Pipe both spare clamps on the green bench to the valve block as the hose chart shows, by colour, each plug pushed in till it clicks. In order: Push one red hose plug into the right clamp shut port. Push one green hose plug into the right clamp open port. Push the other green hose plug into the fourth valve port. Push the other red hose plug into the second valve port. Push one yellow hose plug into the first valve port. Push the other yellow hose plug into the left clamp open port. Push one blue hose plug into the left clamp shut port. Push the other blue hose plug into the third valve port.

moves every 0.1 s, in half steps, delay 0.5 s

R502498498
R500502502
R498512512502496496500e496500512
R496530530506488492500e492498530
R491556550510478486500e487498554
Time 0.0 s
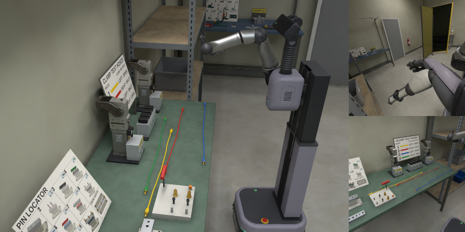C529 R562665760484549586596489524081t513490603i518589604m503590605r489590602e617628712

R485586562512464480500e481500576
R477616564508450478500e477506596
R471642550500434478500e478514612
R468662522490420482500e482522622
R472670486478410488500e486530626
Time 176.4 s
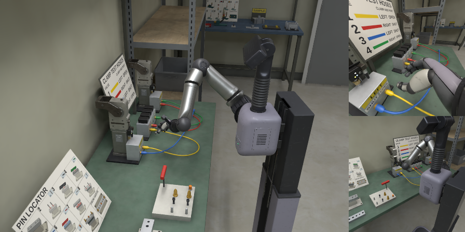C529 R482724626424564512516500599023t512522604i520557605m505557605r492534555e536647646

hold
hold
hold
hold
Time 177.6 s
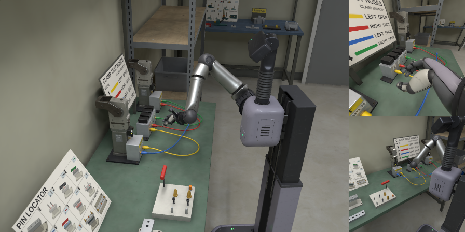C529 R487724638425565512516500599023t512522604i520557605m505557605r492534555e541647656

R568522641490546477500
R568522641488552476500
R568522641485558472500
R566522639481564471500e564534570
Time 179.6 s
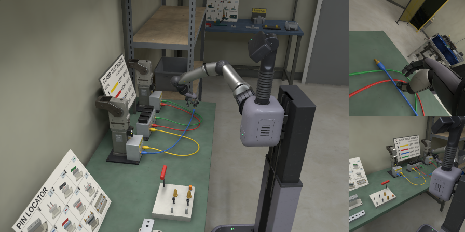C529 R530744730500600504599500490023t512522604i520557605m505557605r492534555e568672698

hold
hold
hold
R502506514500498498500
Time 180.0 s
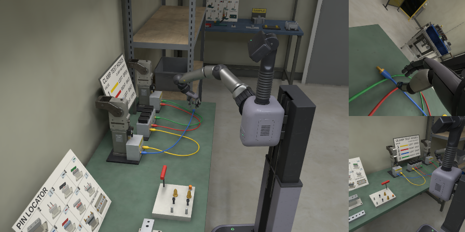C529 R533747734500600500598500482023t512522604i520557605m505557605r492534555e566676698

R505514530500496498500
R507526543499492496500
R508534545499488496500
R506540537
R504542526
R502540514
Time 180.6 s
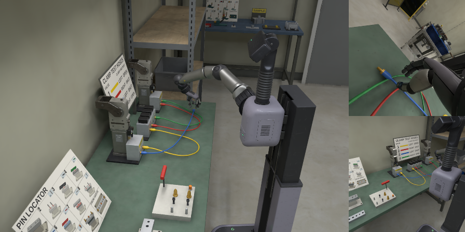C529 R533748735500600500598500482023t512522604i520557605m505557605r492534555e564677698

R501534506
R502522498
R501512494
R500504488
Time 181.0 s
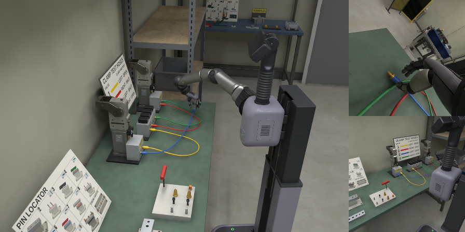C529 R534754742502600499599498487023t512522604i520557605m505557605r492534555e558684696

R499500484
R501500482
R501500482
R502500486
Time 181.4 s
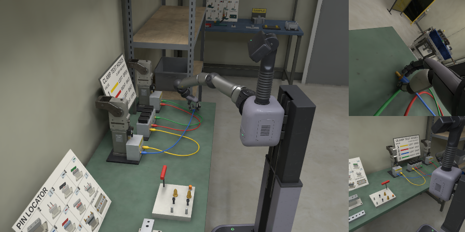C529 R534759743502600499599498488023t512522604i520557605m505557605r492534555e556688695

R500500490
Rt498499501
hold
hold
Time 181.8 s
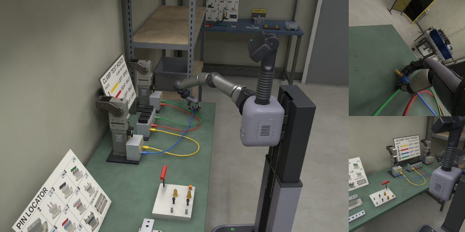C529 R533759741502600500599498488023t514522604i520557605m505557605r492534555e558686695

R501502492
R502502486t497498500
hold
hold
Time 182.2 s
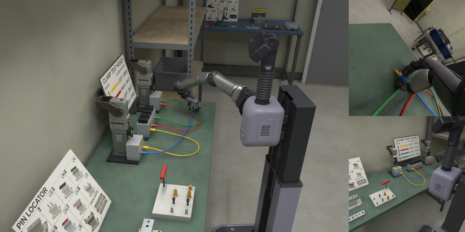C529 R533759740502600500599498487022t514522605i520557605m505557605r492534555e558685696

Rt496498500
hold
hold
Rt498505500i500495500m500495500
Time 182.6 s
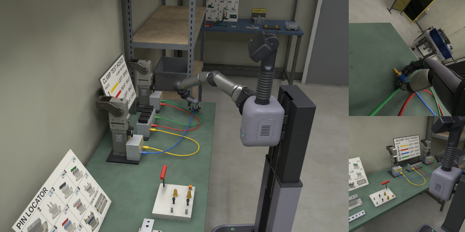C529 R533759739502600500599498487023t514522605i520557605m505557605r492534555e559684696

R501502496500500500500t499505500
Rt499506500i500495500m500495500
Rt499507499i500495500m500495500
Rt499507499i500495500m500495500
Rt499507499i500494500m500495500
Rt499502500i500500499m500495500
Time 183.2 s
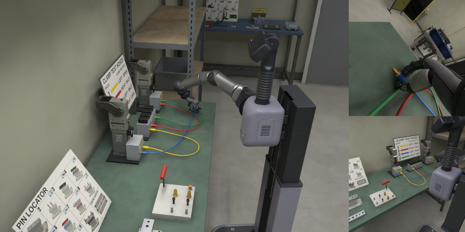C529 R533759739502600500599498487021t513522605i520555605m506555605r492534555e559684696

Rt500510497i499495498m499496498
Rt501519494i498490497m499492496r500500498
Rt502526490i497487496m499489494
Rr500500497
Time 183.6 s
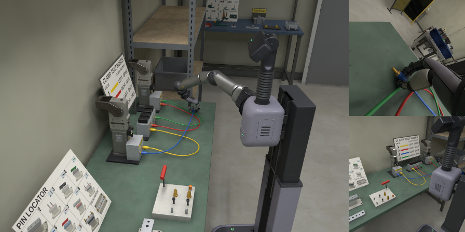C529 R533759739501600500599499487012t513525605i520551606m506550605r492534555e559684696

hold
Rm499491495r500500498
Rr500500498
hold
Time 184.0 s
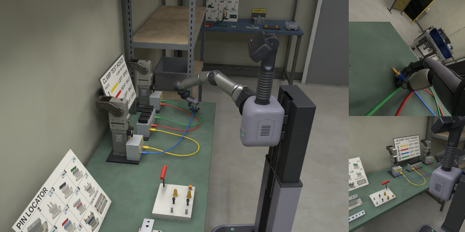C529 R533759739501600500599499487010t513526605i520549606m505548605r492534554e559684696

Rr500500498
hold
R502492498r500500498
R497474496
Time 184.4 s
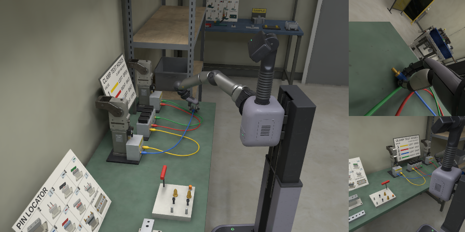C529 R533759739501600500599499487009t513527605i519549606m505547605r492534552e559684696

R490462491500492500500
R483458483500478500500t502521492i499489496m501492496r500501499
R479466473500466500500t501518494i499491497m501493497
R474472466500456500500
R471478460500452500500r500501499
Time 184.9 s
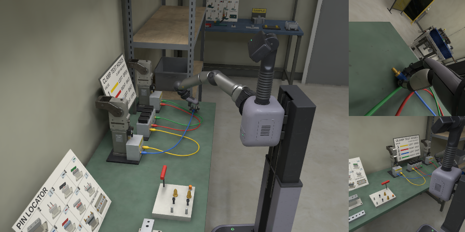C529 R533759739502600500599498487009t513527605i519549606m504547605r492534549e560683696

R468478455500452500500t502520493i498490496m499491496
R468480451500452500500t502522492i498489496
R465482447500452500500t502524491i498488495m499489495r500501500
R464484443500450500500t502518494i499491497m499492497
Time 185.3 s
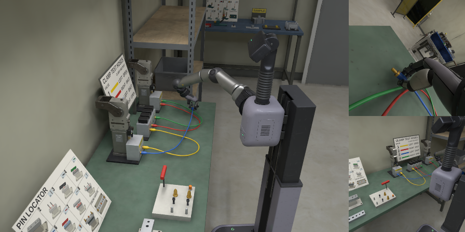C529 R531753737502600500600498499009t513527605i520549606m506548605r492535548e562678697

R462484439500450502500t502519493i498490496m499492496
R461484437498450502500
R459484436498452502500t502518494i498491497
R459486434498452500500t502519493
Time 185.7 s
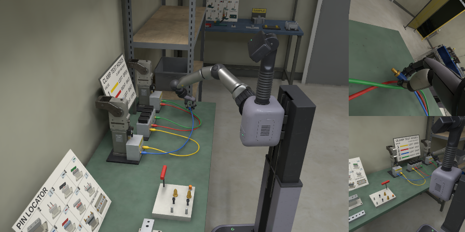C529 R526750730502600500597498525009t513527605i520549606m505548605r492535547e564673696

R458486430500452500500t502520493i499490496m500492496
R458488428500452500500t502518494
R457488426500450500500
R455490426498450500500
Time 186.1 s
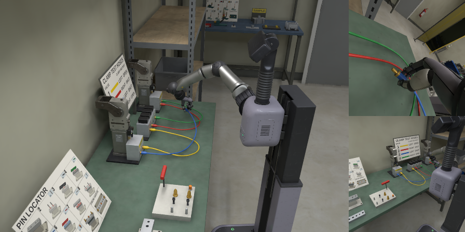C529 R519748721501600501586499550009t512527605i520549606m504548605r492536547e564669695

R455492424498450500500
R455494424498452502500
R457496424500452502500
R460500428500452502500
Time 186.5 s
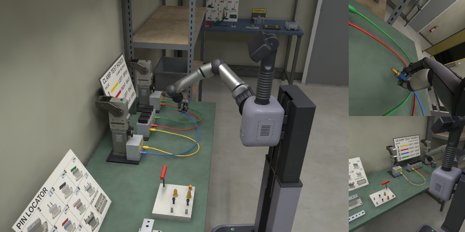C529 R513746710501600501570499571009t512527605i521549606m504548605r492536547e561665692

R463504433500452500500
R468508444498456500500
R479512459498462500500
R488510474498472500500
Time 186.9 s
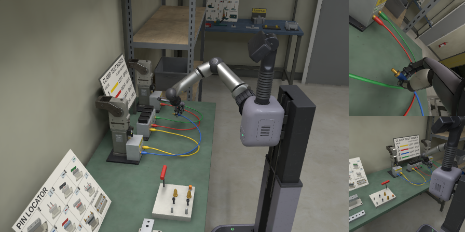C529 R505745699500600500548500587009t512527605i521549605m505548605r492536547e557662688

hold
hold
hold
hold
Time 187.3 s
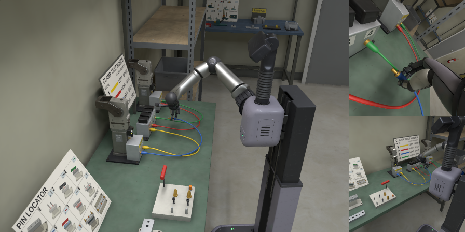C529 R500746689500600500525500597009t512527605i521549605m505548605r492536547e553660685

hold
hold
hold
R500500500502500500500
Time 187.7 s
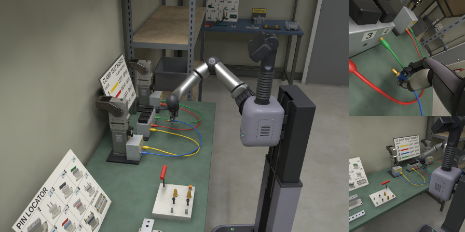C529 R498747686500600500515500599009t512527605i521549605m505548605r492536547e553660685

hold
Rt503519494i497491497
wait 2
R484504501500504502500
R464508502501506504500
R442512504501512506500
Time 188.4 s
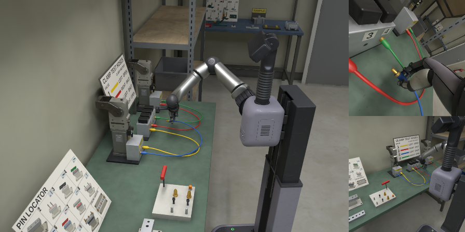C529 R498748687500600500515500599009t512527605i521549605m505548605r492536547e553660684

R428512504501514508500
R430510506501512508500t503520492i498489496
R438506506t503522491i498488495m500491495
R452502506t503524490i498487495m500490495
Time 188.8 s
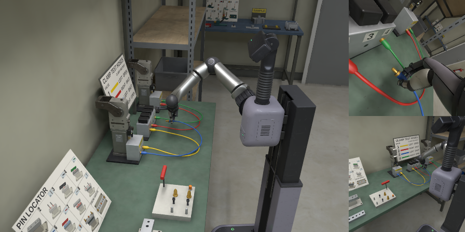C529 R495748687499600500517500598009t513527605i520550606m504548605r492536547e551661683

R464500504
R476498502
R482498501t502521492i498488496m500491496
R486496500t502518494i498490497m500493497
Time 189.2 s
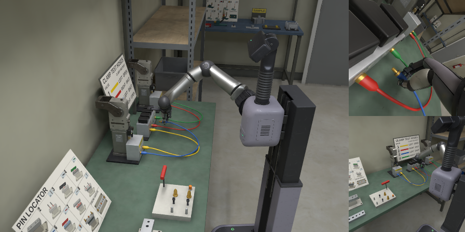C529 R485750688496600501523500597009t513527605i519550606m505548605r492536547e543665678

R488498500
R490496500
R488496500t502519493i498489496m499492496
R486496498t503521492i498488495m499491495
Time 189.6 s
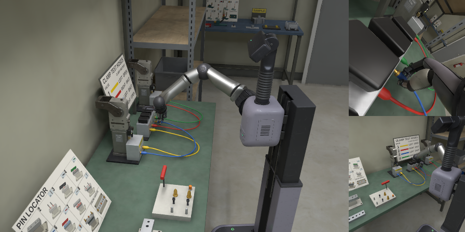C529 R480750689496600501524500597009t513527605i520549606m505548605r492536547e540667676

R484498499t504523491m499490495
Rt505524491i499487495m500489495
hold
hold
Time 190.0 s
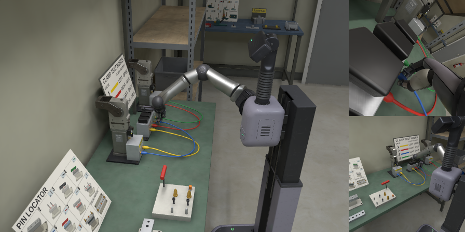C529 R479750689496600501524500597009t512527605i519549606m505548605r492536547e539668675

hold
hold
R491496495
R503496495
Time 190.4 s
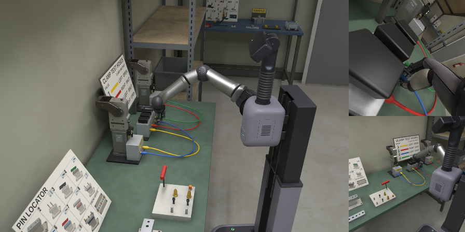C529 R479751689496600501524500597009t511527605i521549606m505549606r492536547e539668674

R525496492
R551494490t506524491m499488494
R579490487
R597484486t504518494i496490496m498491496
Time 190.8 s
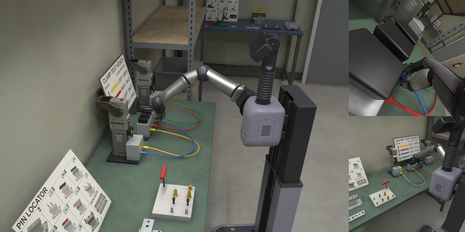C529 R479751689496600501524500597009t512527605i521549606m506549606r492536547e539668674

R593482487t503520492i496489495m498491495
R575484488t503522491i496488495m498490495
R547490492t503524490i497486495m499490495
hold
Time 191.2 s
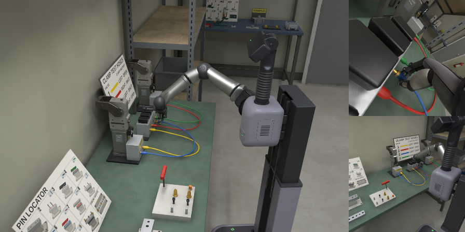C529 R484750688495600501523500597009t514527605i522549606m507548606r492536547e543665678

hold
Rt502518494i498489496m499493497
hold
R502498498t501518494
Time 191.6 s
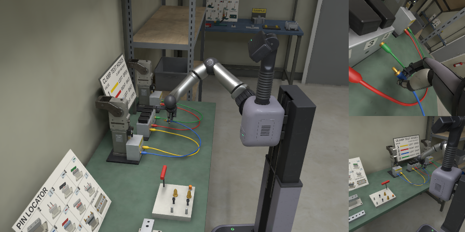C529 R497748687495600501523500597009t515527605i520550606m506548605r492536547e552661684

R500498498i499489496
R484502499500496498500
R464508500500490498500
R444512503500484498500
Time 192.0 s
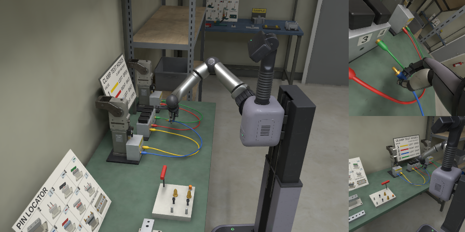C529 R498748687495600501523500597009t515527605i519550606m505548605r492536547e553660684

R430512506500478498500
R430508506500482500500
R438504506500488500500t502521492i497489495m500492496
R450500504t502523491i497488495m500491495
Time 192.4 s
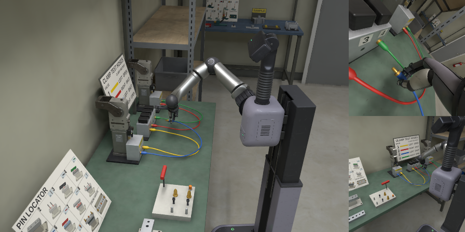C529 R496748687496600501522500598009t514527605i521549606m505548605r492536547e551661683

R462498504t502524490i497487495m500490495
R476498502
Rt501521492i498488496m499492496
Rt501518494i499490496m499493497
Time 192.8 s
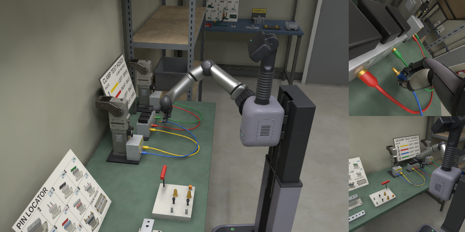C529 R485750688497600500513500599009t514527605i520549606m505548605r492536547e545664679

hold
hold
R500498498
R498498498
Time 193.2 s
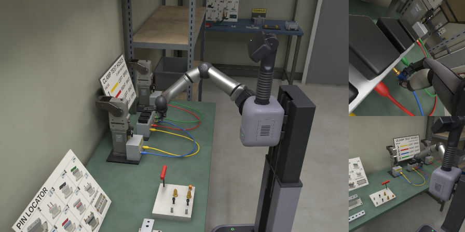C529 R480750689497600500512500599009t514527605i520550606m506548605r492536547e542666677

R496498499
R496498499
R496498499
R494498499
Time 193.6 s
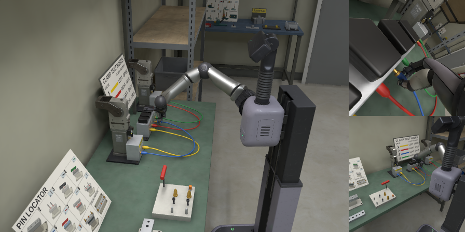C529 R480750689497600500512500599009t513527605i521549606m506548606r492536547e542666677

R492498499
R490496500
R488496498t503521493i497490497m499491496
R486496498t504523492i497489496m499490495
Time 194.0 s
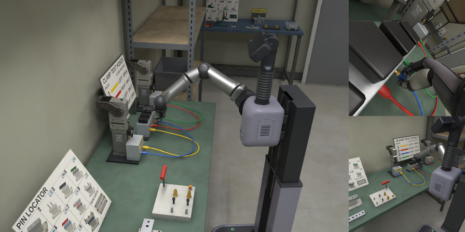C529 R479750689497600500512500599009t513527605i521549606m506548606r492536547e542666677

Rt505524490i497488495m499488494
R487496496
Rt506524490
Rt507524490
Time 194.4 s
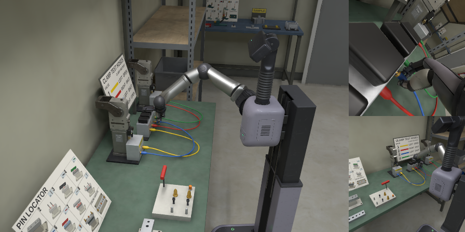C529 R479750689497600500512500599009t512527605i521549606m506549606r492536547e541667676

hold
hold
R495496497
R505496495
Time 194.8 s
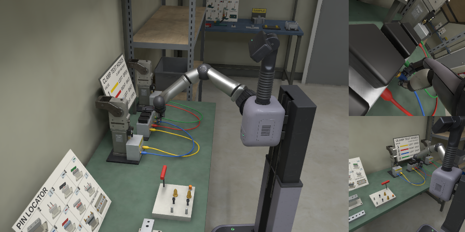C529 R479750689498600500512500599009t511528605i520549605m506549606r492536547e540667676

R527494493
R553494489
R581490489t504521492i498489496m498489494
R597486488t503517494i498490497m498491496
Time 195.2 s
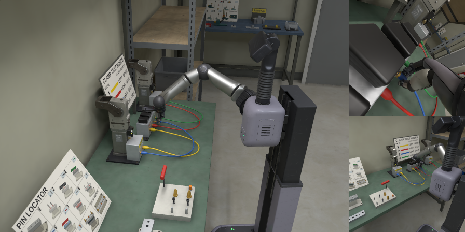C529 R479750689498600500512500599009t512528605i520549606m506549606r492536547e540667676

R591484489t503520493i498489496m499491495
R575486490t502522491i497487495m500491495
R547490492t502524491i497486495m500491495
hold
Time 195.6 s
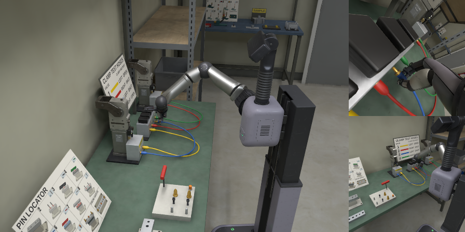C529 R484750688497600500511500599009t515527605i520550606m506548605r492536547e545664679

Rt501524491
hold
Rt500524490m500490495
hold
